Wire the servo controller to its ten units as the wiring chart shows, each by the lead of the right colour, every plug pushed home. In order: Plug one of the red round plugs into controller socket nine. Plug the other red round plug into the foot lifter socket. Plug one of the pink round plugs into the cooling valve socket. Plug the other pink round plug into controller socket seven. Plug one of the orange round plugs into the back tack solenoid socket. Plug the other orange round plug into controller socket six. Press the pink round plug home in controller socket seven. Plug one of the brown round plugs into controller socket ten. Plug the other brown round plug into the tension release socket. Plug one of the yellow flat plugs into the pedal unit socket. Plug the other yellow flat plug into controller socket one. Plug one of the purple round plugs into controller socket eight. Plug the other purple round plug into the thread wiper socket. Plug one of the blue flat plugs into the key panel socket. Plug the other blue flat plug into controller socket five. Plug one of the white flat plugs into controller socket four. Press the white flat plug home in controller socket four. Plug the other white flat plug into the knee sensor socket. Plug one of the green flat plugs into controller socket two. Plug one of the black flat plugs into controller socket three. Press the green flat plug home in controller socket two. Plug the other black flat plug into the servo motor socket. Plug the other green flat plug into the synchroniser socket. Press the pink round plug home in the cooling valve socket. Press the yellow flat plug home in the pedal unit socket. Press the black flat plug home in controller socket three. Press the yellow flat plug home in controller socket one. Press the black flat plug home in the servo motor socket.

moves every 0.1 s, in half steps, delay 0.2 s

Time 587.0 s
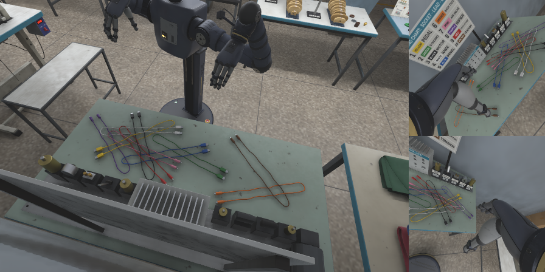C555 R424608455500600500441500419096t515488623i521606624m504606625r487607622l472604602e376585519 L524620407500600500559500580096t515512623i521394624m504394625r487393622l472396602e577635454

hold
B500500502
B500500507
B500500516
B500500524
L504500501 B500500531
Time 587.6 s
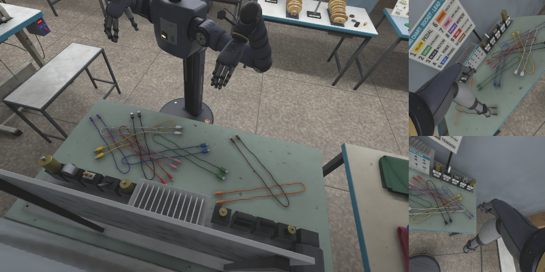C555 R426608454500600500442500418096t515488623i521606624m504606625r487607622l472604602e376585517 L527620408500600500558500582096t515512623i521394624m504394625r487393622l472396602e579635456

R503500500 B500500538
B500500545
B500500552
B500500558
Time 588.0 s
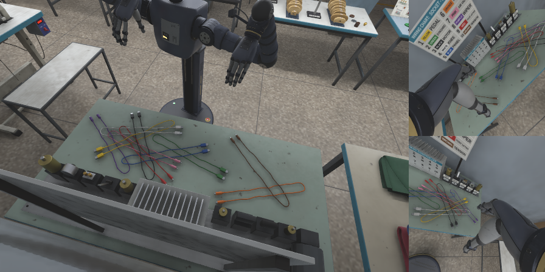C555 R437608449500600500452500412096t515488623i521606624m504606625r487607622l472604602e381585506 L543620414500600500548500587096t515512623i521394624m504394625r487393622l472396602e589635468

R503500500 L501500501 B500500563
B500500568
B500500572
L501498501 B500500576
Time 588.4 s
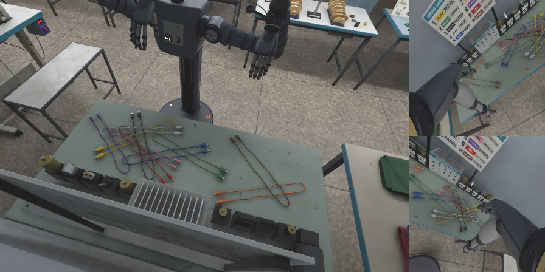C555 R457608443500600500469500405096t515488623i521606624m504606625r487607622l472604602e391585489 L567620429500600500532500595096t515512623i521394624m504394625r487393622l472396602e602635490

B500500579
B500500582
B500500584
B500500585
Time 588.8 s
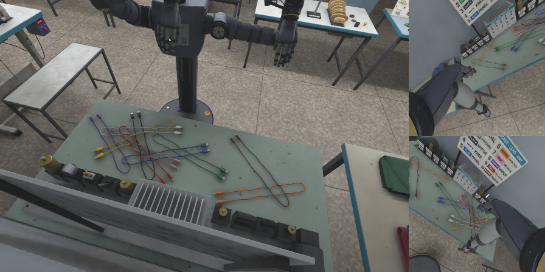C555 R483608442500600500491500400096t515488623i521606624m504606625r487607622l472604602e408585471 L593620453500600500509500600096t515512623i521394624m504394625r487393622l472396602e613635521

B500500586
L499500501 B500500585
B500500584
B500500582
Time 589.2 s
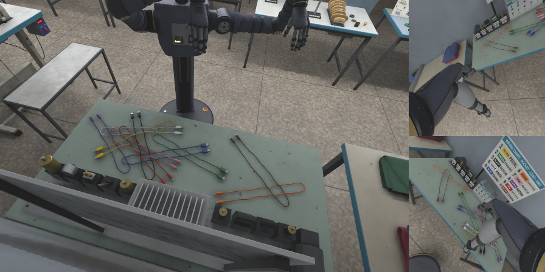C555 R511608447500600500517500401096t515488623i521606624m504606625r487607622l472604602e430585457 L614620486500600500483500599096t515512623i521394624m504394625r487393622l472396602e616636556

B500500580
B500500576
B500500572
B500500568
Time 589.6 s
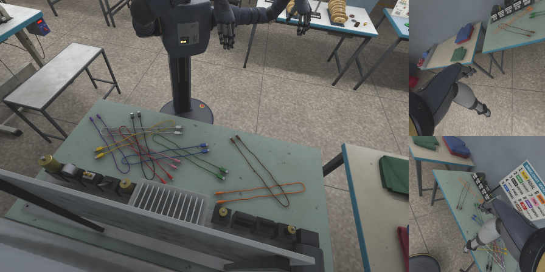C555 R535608458500600500540500408096t515488623i521606624m504606625r487607622l472604602e454585448 L626620521500600500460500592096t515512623i521394624m504394625r487393622l472396602e611636589

B500500563
B500500557
B500500551
B500500544
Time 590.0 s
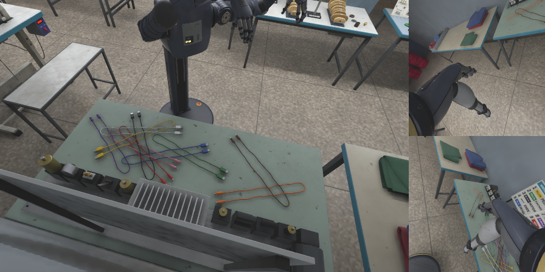C555 R551608471500600500556500417096t515488623i521606624m504606625r487607622l472604602e474585446 L629620549500600500444500583096t515512623i521394624m504394625r487393622l472396602e602636614

L499500496 B500500537
B500500530
R497500497 B500500523
B500500515
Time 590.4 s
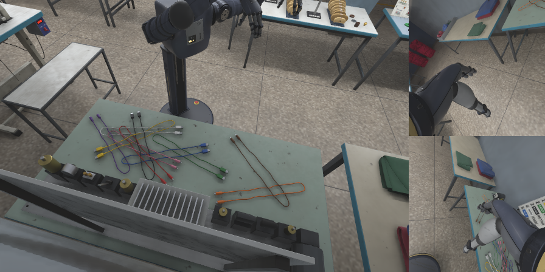C555 R560608480500600500565500424096t515488623i521606624m504606625r487607622l472604602e486585447 L629620567500600500435500576096t515512623i521394624m504394625r487393622l472396602e594635628

L500498497 B500500507
B504500502
B512500500
R501500496 B523500499
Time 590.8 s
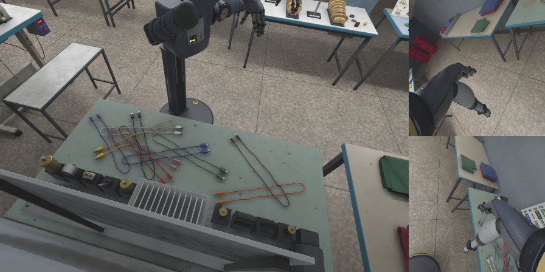C555 R562608482500600500568500426096t515488623i521606624m504606625r487607622l472604602e490585446 L628620571500600500432500574096t515512623i521394624m504394625r487393622l472396602e592635631

B535500499
B545500499
B553500500
B559500500
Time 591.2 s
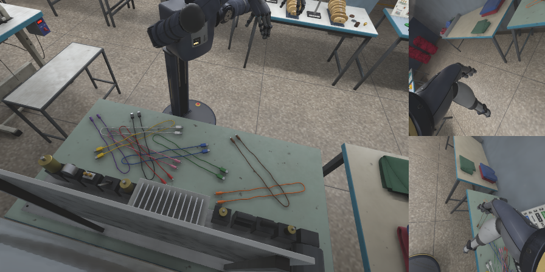C555 R571608472500600500568500426096t515488623i521606624m504606625r487607622l472604602e499585436 L637620561500600500432500574096t515512623i521394624m504394625r487393622l472396602e601635621

B564500500
B567500500
B568500500
B566500499
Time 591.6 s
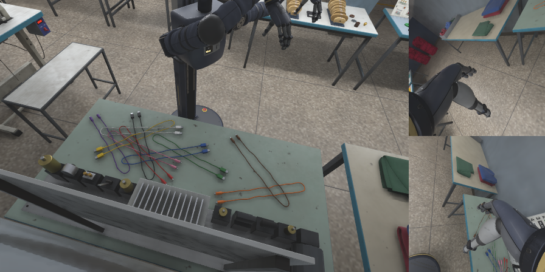C555 R589608452500600500568500426096t515488623i521606624m504606625r487607622l472604602e517585417 L656620541500600500432500574096t515512623i521394624m504394625r487393622l472396602e619635601

B563500499
B557500500
B550500500
B541500500
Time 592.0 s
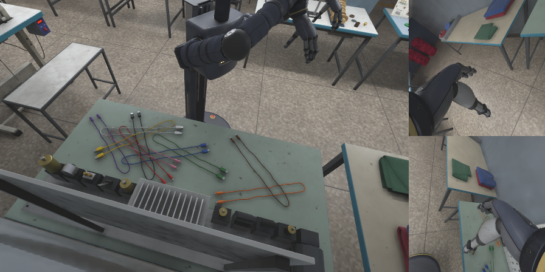C555 R608609431500600500568500426096t515488623i521606624m504606625r487607622l472604602e535585397 L674620520500600500433500574096t515512623i521394624m504394625r487393622l472396602e638635581

B532500500
B521500500
hold
B501500494
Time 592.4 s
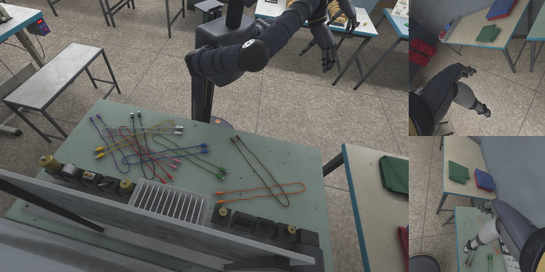C555 R618609421500600500567500426096t515488623i521606624m504606625r487607622l472604602e545585386 L684620509500600500433500574096t515512623i521394624m504394625r487393622l472396602e647635571

B499500484
L496498501 B500500470
B500500458
R500502492 L501502490 B500500447
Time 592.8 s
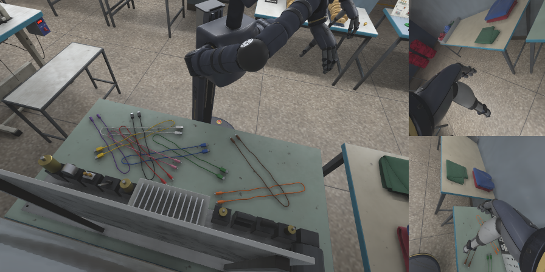C555 R614608418500600500564500423096t515488623i521606624m504606625r487607622l472604602e540585385 L684620504500600500436500577096t515512623i521394624m504394625r487393622l472396602e651635565

B500500438
R494498500 B500500431
L497498500 B500500426
B500500423
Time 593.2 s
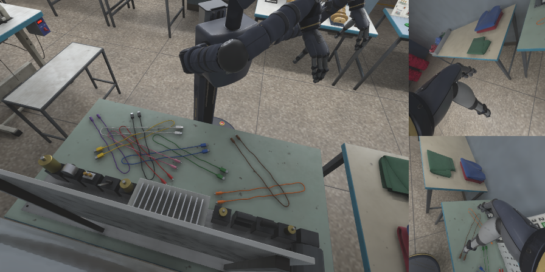C555 R600608404500600500550500413096t515488623i521606624m504606625r487607622l472604602e521585385 L684620476500600500450500587096t515512623i521394624m504394625r487393622l472396602e662635543

L500500497 B500500422
B500500423
B500500426
B500500432
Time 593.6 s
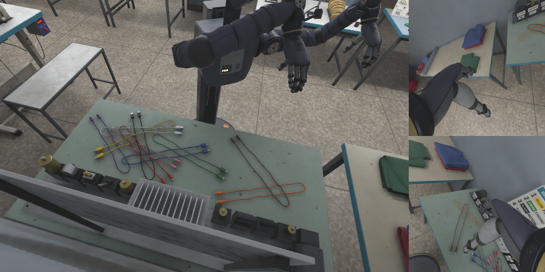C555 R578608390500600500528500404096t515488623i521606624m504606625r487607622l472604602e497585391 L677620441500600500472500596096t515512623i521394624m504394625r487393622l472396602e671635512

B500500440
B500500450
R501500501 B500500460
L501500504 B500500472
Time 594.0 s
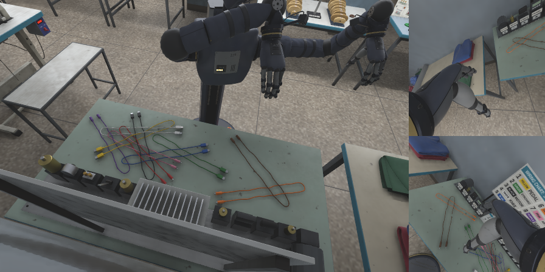C555 R559608384500600500511500401096t515488623i521606624m504606625r487607622l472604602e479585399 L665620415500600500490500599096t515512623i521394624m504394625r487393622l472396602e672635486

R503500503 B500500485
L503498503
L503500503
hold
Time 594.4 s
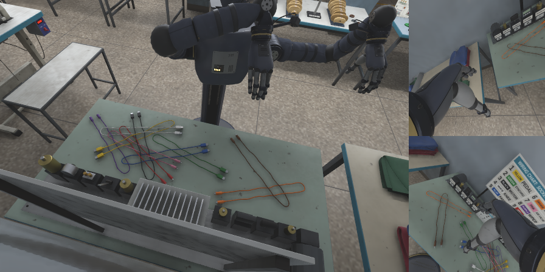C555 R553608383500600500505500400096t515488623i521606624m504606625r487607622l472604602e475585402 L661620409500600500495500600096t515512623i521394624m504394625r487393622l472396602e672635479

hold
hold
hold
Ri499500500m500493500r500499500
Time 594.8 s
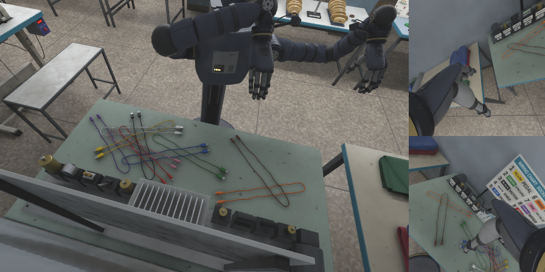C555 R553608383500600500505500400096t515488623i521606624m504606625r487607622l472604602e475585402 L661620409500600500495500600096t515512623i521394624m504394625r487393622l472396602e672635479

Ri497500500m500467494r500480501l501492504
Ri495500500m501445473r501448487l503463506
Rm502451457r502438457l507439486
Ri497500500m502475462r502461448l506448460
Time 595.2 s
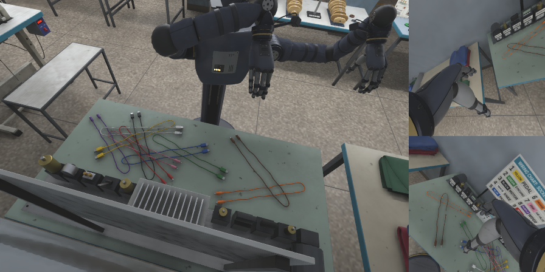C555 R553608383500600500505500400084t515488623i518605624m505569616r488580621l473590608e475585402 L661620409500600500495500600096t515512623i521394624m504394625r487393622l472396602e672635479

Rm501493480r502488463l504476457
Rm500498493r501499488l500497473
Rm500499495r500500498l500501490
R499502499t500504501i500492501r500500497l500501495
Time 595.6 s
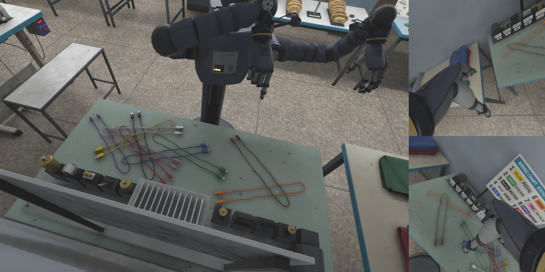C555 R553608383500600500505500400072t515488623i515605624m506544578r490540569l479538564e475585402 L661620409500600500495500600096t515512623i521394624m504394625r487393622l472396602e672635479

R490508496499502499500t500512501i500484501e486494506
R480518489499506496500t500513501i500485501e470488510
R466526483499510496500t500513500i500487500e455484514
R453536476497512494500t500512500i500487500e445496510
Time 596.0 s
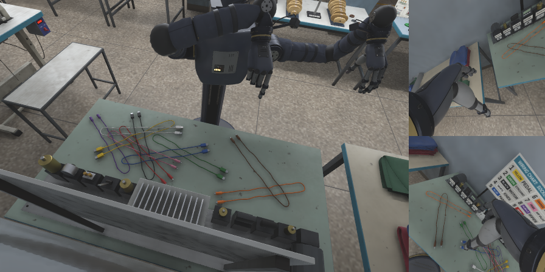C555 R552610382501600499503499400053t515499624i515590625m506543575r490540566l478539559e472583403 L661620409500600500495500600096t515512623i521394624m504394625r487393622l472396602e672635479

R442548470497514491500t500513500i500488500e438518500
R435558466499518490500t500512500i500488500
R432562463497518491500t500511500i500489500
R432562463496518490500t500509500i500495500
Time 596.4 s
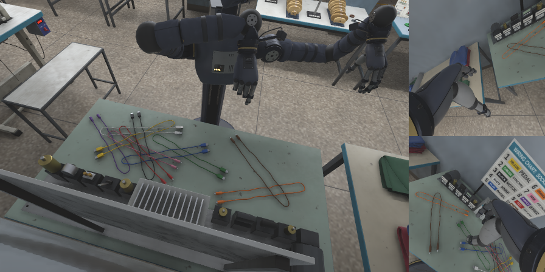C555 R540620376507600497492498400030t515514624i515575625m506543575r490540566l478539559e459586403 L661620409500600500495500600096t515512623i521394624m504394625r487393622l472396602e672635479

R432560466496518490500t500509500i500496500
R432560466496520490500t500502499i500494499m500500499
R434560464496520490500t501514496i502481495m500500497r500501498l501500498
R435562463497518491500t500502500i500498500m500501500r500501500l501500500
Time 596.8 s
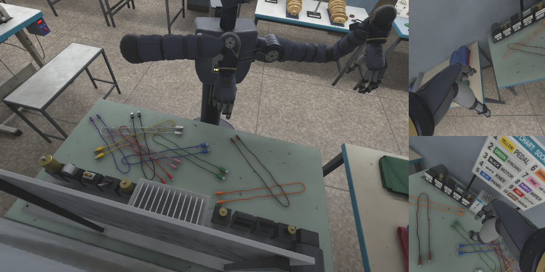C555 R526633367513599493479496402016t515524624i515567625m506543574r490540566l478539559e445596403 L661620409500600500495500600096t515512623i521394624m504394625r487393622l472396602e672635479

R435560463497518491500t501514497i502491497m500500499r500500498l500500499
R434558464496518490500t499496502i499510502m500500502r500500501l500500501
R432558466496518490500m500500501
R434558464496520490500t499493502
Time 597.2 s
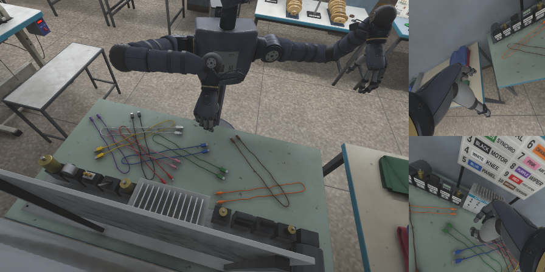C555 R513646359519597488465496406002t516534622i517558623m506543573r490540565l479539558e433606405 L661620409500600500495500600096t515512623i521394624m504394625r487393622l472396602e672635479

R434558464496520490500
R434558464496518490500
R432558466496518490500
R429560466496518490500
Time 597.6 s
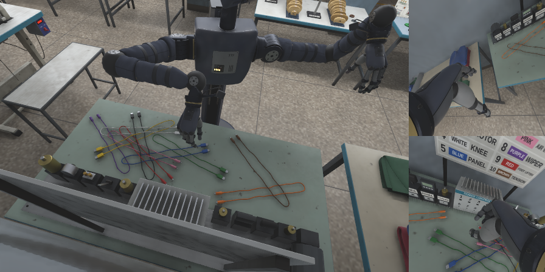C555 R499659351525595483452496412013t515527624i516567625m506544574r490540566l479539559e423615410 L661620409500600500495500600096t515512623i521394624m504394625r487393622l472396602e672635479

R431560464496518490500
R434562464497518491500
R438564466497518491500
R441566466496518493500
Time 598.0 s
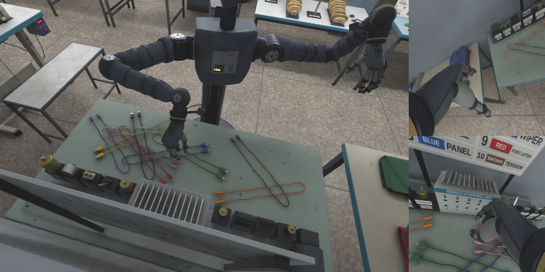C555 R484672343529593477441498419013t515527624i516567625m506544574r490540566l479539559e415624416 L661620409500600500495500600096t515512623i521394624m504394625r487393622l472396602e672635479

R445570467496514493500
R449574469497510494500
R462570473497506497500
R478560477
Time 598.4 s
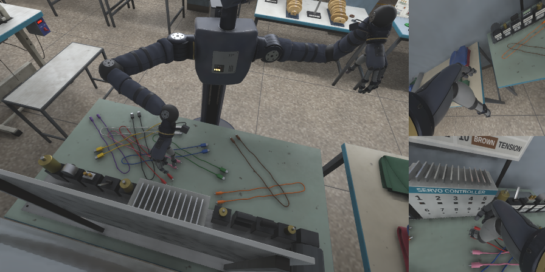C555 R472687336531591472433500426013t515527624i516567625m506544574r490540566l479539559e412631419 L661620409500600500495500600096t515512623i521394624m504394625r487393622l472396602e672635479

R489544483
R493530487
R496516493
R499504499
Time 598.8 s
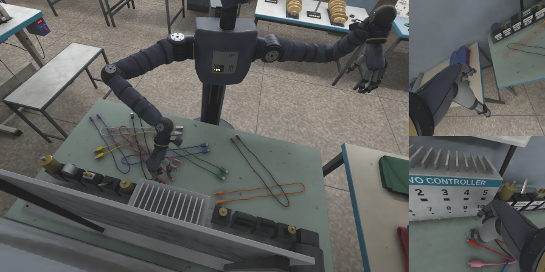C555 R469697332531591471432500427013t515527624i516567625m506544574r490540566l479539559e413635418 L661620409500600500495500600096t515512623i521394624m504394625r487393622l472396602e672635479

hold
hold
hold
hold
R496504501
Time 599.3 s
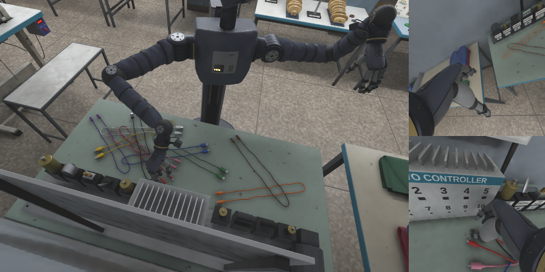C555 R469698332531591471432500427013t515527624i516567625m506544574r490540566l479539559e413636418 L661620409500600500495500600096t515512623i521394624m504394625r487393622l472396602e672635479

R494510503501502499500
R493518504
R493522504
R491528506
R490530504
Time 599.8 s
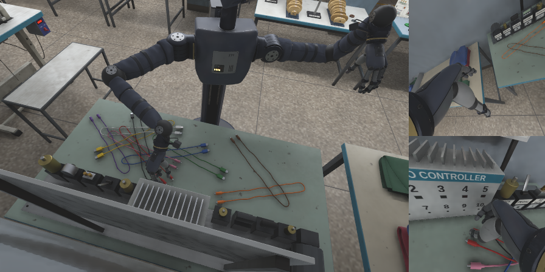C555 R468700332531591471431500427013t515527624i516567625m506544574r490540566l479539559e413637419 L661620409500600500495500600096t515512623i521394624m504394625r487393622l472396602e672635479

R493530504
R497526503
R499518501e504500496
R500512500
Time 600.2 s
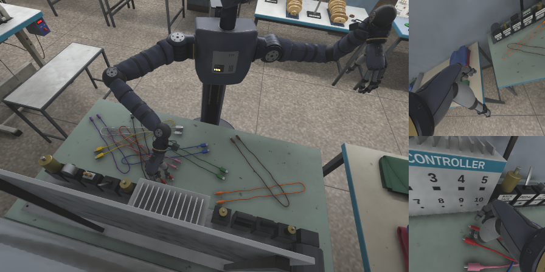C555 R466706333531591471431501427013t515527624i516567625m506544574r490540566l479539559e413639419 L661620409500600500495500600096t515512623i521394624m504394625r487393622l472396602e672635479

R500506500
hold
hold
hold
